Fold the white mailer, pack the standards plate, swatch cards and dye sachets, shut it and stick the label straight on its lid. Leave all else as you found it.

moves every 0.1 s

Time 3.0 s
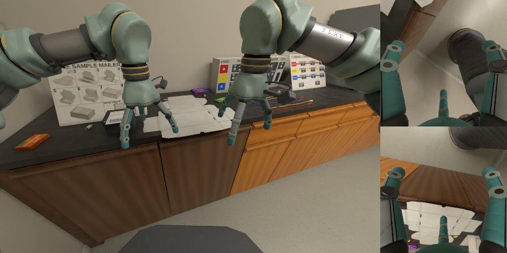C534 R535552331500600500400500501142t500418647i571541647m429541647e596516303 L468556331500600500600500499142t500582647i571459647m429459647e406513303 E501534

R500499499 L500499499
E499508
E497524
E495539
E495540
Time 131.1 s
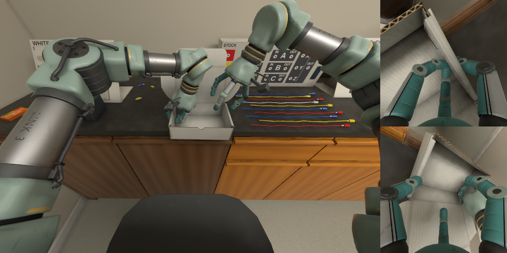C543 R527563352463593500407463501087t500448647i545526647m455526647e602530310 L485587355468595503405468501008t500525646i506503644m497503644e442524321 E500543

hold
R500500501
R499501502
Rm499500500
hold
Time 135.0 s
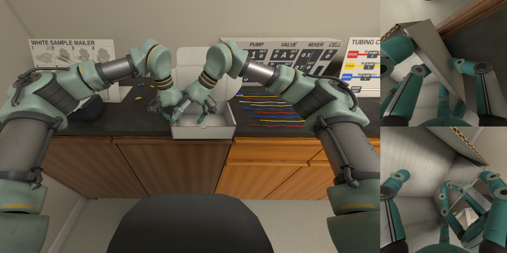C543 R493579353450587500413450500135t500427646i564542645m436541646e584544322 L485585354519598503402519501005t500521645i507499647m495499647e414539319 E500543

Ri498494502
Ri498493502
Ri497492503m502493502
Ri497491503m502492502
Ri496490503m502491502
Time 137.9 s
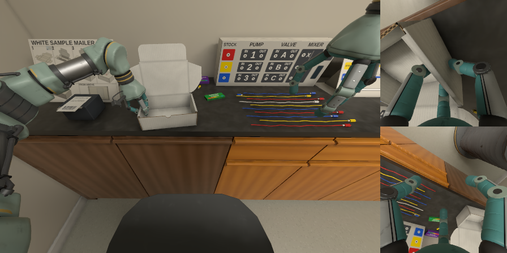C543 R574540318497600500400497499090t500447647i546526647m454526647e624510274 L448586366519598506404520481002t500518644i506499646m497499646e394540308 E500543

L487501497
R503498498
hold
hold
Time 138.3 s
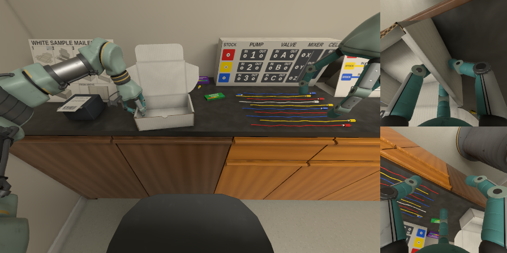C543 R579539316499600500400499499089t500447647i546526647m454526647e626509271 L445586365519598506404520481002t500518644i506499646m497499646e392540307 E500543

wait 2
R498498499500500499500
hold
R498498499
hold
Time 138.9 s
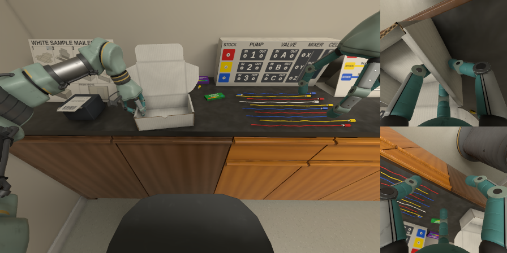C543 R578539316500600500400500499089t500447647i546526647m454526647e625508271 L445586365519598506404520481003t500518644i506499646m496498646e392540307 E500543

hold
Lt500487494i480510486m520511485
Lt500499500i499500500m501500500
R499499499 Lt500501500i501499500m499499500
Lt500503500i502499500m498499500
L500501499t500504500i502499499m497499499
Lt500510501i509495499m490495499
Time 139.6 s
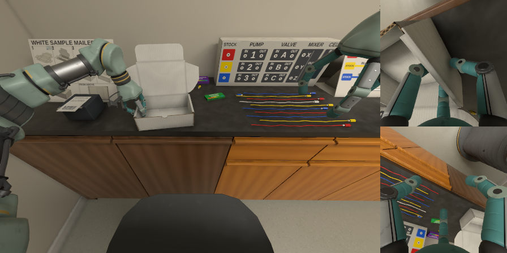C543 R578539316500600500400500499089t500447647i546526647m454526647e625508271 L445586365519598506404519481010t500522644i509496646m493496647e392540307 E500543

Lt500519502i519488500m474486499
Lt500516502i518488501m477487500
Lt500508501m485491500
Lt500500501i506496500m495497500
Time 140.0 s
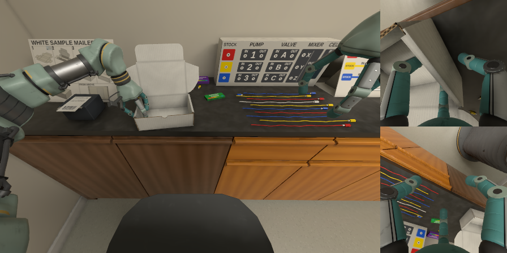C543 R578539316500600500400500499089t500447647i546526647m454526647e625508271 L445586365519598506404520481053t500538646i527485647m471483646e392540307 E500543

Lt500496500
Lt500495500
Lm501500500
hold
hold
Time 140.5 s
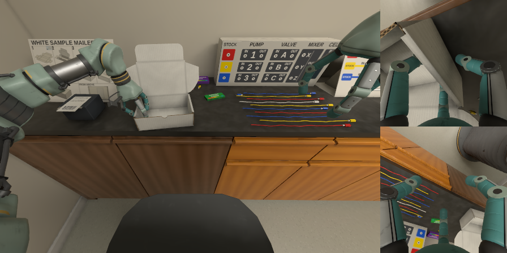C543 R578539316500600500400500499089t500447647i546526647m454526647e625508271 L445586365519598506404520481050t500533646i529484647m472483646e392540307 E500543

hold
hold
hold
L498498498
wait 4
R500497499 L500498499
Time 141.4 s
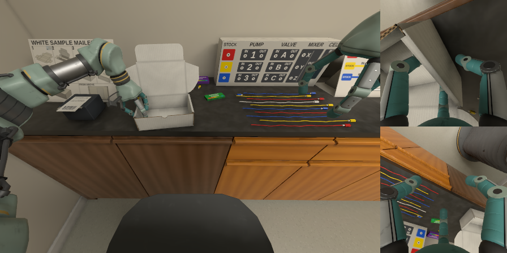C543 R578539316500600500400500499089t500447647i546526647m454526647e625508271 L445586365519598506404520481050t500533646i529484647m472483646e391540306 E500543

R500492499e499491501 L500492499e501494501
R499484499e499483501 L500484498e501486501
R499474498e499474501 L500474498e502477501
R499468498e498471501 L499469498e502472501
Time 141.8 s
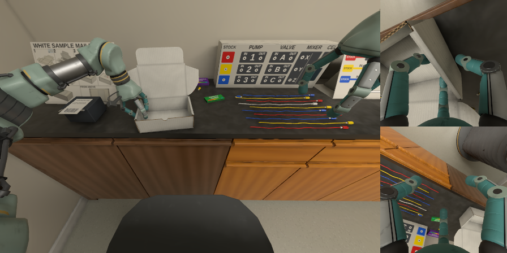C543 R578538316500600500400500499089t500447647i546526647m454526647e625508270 L445586364519598506404520481050t500533646i529484647m472483646e391540306 E500543

R500466498e497470501 L499467499e503471502
R500470499e498472502 L500469499e503473502
R500473499e499473502 L500472499e502474502
R500474499e499474502 L500473499e502474502
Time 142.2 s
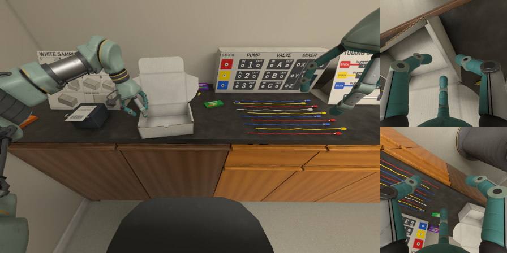C543 R578537316500600500400500499089t500447647i546526647m454526647e625507270 L445584365519598506404520481050t500533646i529484647m472483646e392539306 E500543

R500473499e499474502 L500474499e502475501
R500474498e499475502 L499474498e502476501
R499474498e499475503 L499475498e502476502
R499478498e501478504 L499478498e501478502
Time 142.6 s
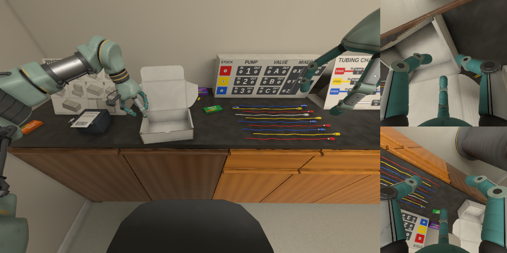C543 R578537315500600500400500499089t500447647i546526647m454526647e625507270 L444585365519598506404520481050t500533646i529484647m472483646e391539306 E500543

R499485499e501484504 L500485499e501484502
hold
hold
hold
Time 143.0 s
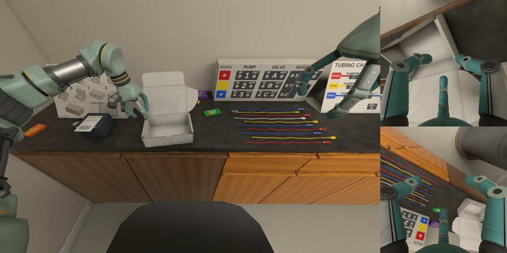C543 R578539316500600500400500499089t500447647i546526647m454526647e625508271 L445587365519598506404520481050t500533646i529484647m472483646e391541306 E500543

hold
hold
hold
B501500502
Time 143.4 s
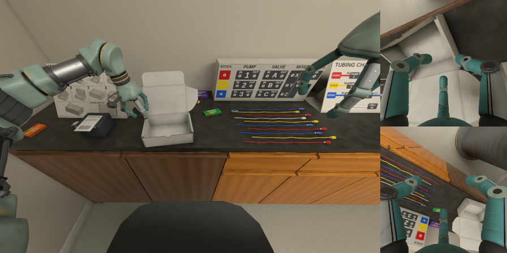C543 R578539316500600500400500499089t500447647i546526647m454526647e625508270 L445586365519598506404520481050t500533646i529484647m472483646e391540306 E500543

B502498509
B504496519
B506495531
B508493541
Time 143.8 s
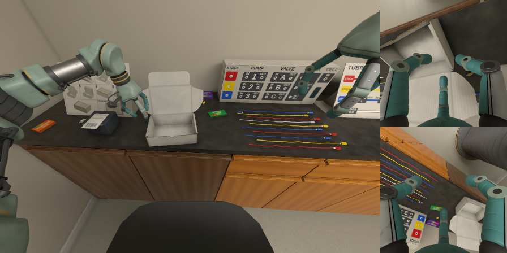C543 R578539316500600500400500499089t500447647i546526647m454526647e625508269 L444586365519598506404520481050t500533646i529484647m472483646e392540308 E500543

B510492551
B512490559
B514489567
B515488574
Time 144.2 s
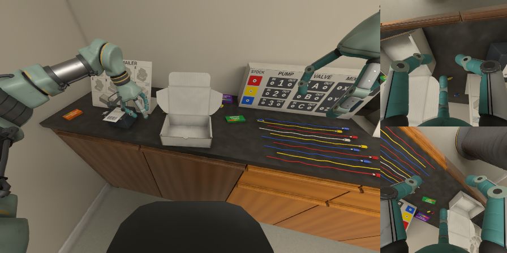C543 R578539316500600500400500499089t500447647i546526647m454526647e626508267 L444586365519598506404520481050t500533646i529484647m472483646e393540309 E500543

B516487579
B517486583
B518486586
B518486588
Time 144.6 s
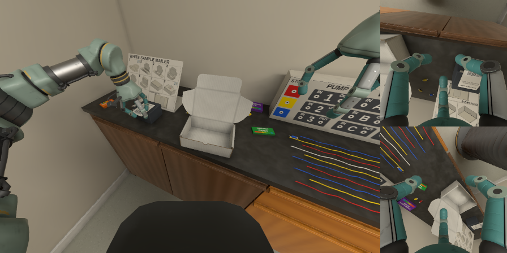C543 R578539316500600500400500499089t500447647i546526647m454526647e625508266 L444586365519598506404520481050t500533646i529484647m472483646e393540309 E500543

B518486587
B517486586
B517487583
B516488579
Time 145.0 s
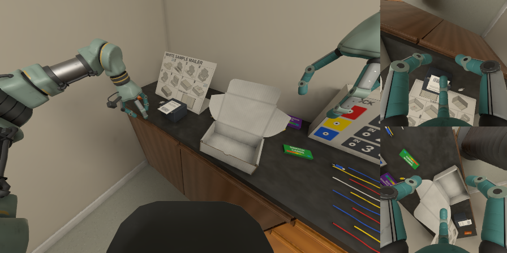C543 R578539316500600500400500499089t500447647i546526647m454526647e625508266 L444586365519598506404520481050t500533646i529484647m472483646e393540308 E500543

B515488572
B513489566
B512490558
B510492549
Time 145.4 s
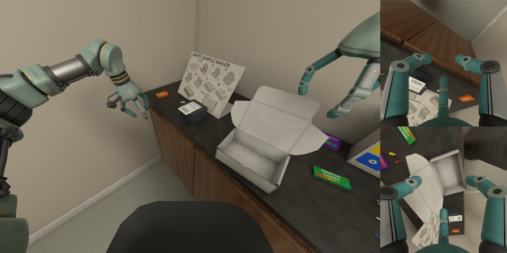C543 R578539315500600500400500499089t500447647i546526647m454526647e625508267 L444586364519598506404520481050t500533646i529484647m472483646e392540307 E500543

B508493539
B505495529
B503497518
hold
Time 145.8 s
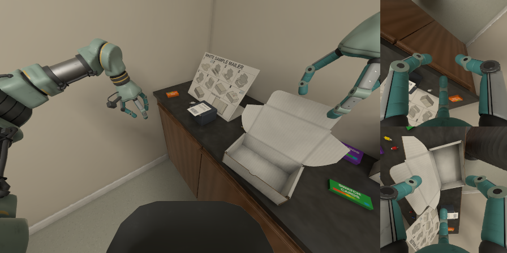C543 R578539315500600500400500499089t500447647i546526647m454526647e625508269 L444586364519598506404520481050t500533646i529484647m472483646e391540306 E500543

hold
hold
hold
hold
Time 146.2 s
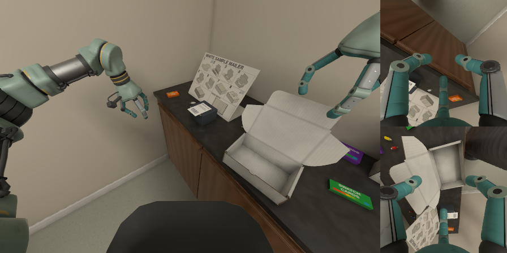C543 R578539316500600500400500499089t500447647i546526647m454526647e625508270 L445586365519598506404520481050t500533646i529484647m472483646e391540306 E500543

E497500
E479501
E449503
E413506
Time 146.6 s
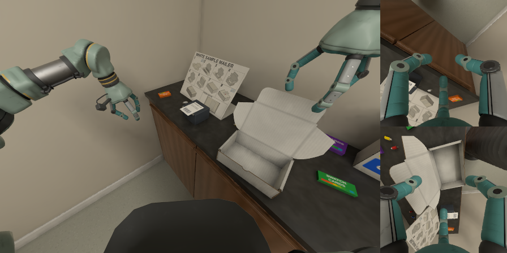C544 R569539323500600500401500489089t500447647i546526647m454526647e620508283 L431586358518598508406520471050t500533646i529484647m472483646e384540295 E494543

E386508
E375509
E383508
E410506
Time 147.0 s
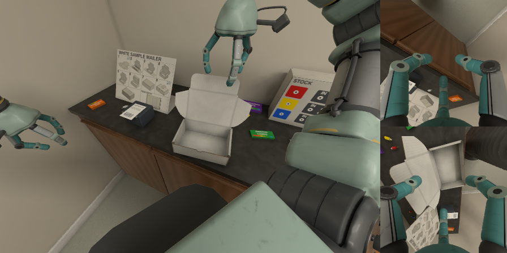C546 R518538345500600500417500444089t500447647i546526647m454526647e583507333 L380586312512598516430520431050t500533646i529484647m472483646e368539234 E466545

hold
hold
hold
hold
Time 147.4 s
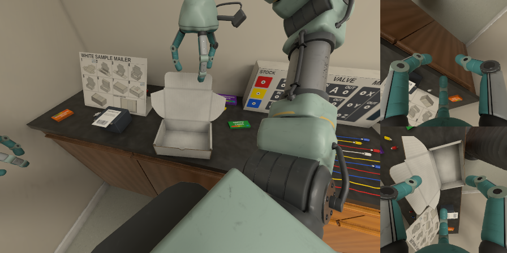C546 R503538346500600500425500433089t500447647i546526647m454526647e568507343 L370585295510598517440520422050t500533646i529484647m472483646e369539216 E459546

hold
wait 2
R520506507503499503500t500498500i502501500m499501500
R538514516507497507500t500496500i503502500m497502500
R554521523510496510500i503502500
